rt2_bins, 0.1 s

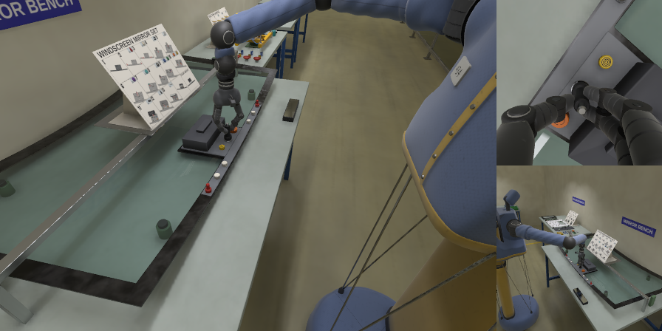R 743 -412 104, 0 1 -100, 86 51 1, 9, tips 0 -17 176, 15 15 179, -15 13 178. Base. Camera 444 540 701, 17 -76 -63, -98 -22 0

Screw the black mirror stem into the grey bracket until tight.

0 128 128 128 128 128 92 255 128 128 128 128 128 128 128 128 128 128 128 128
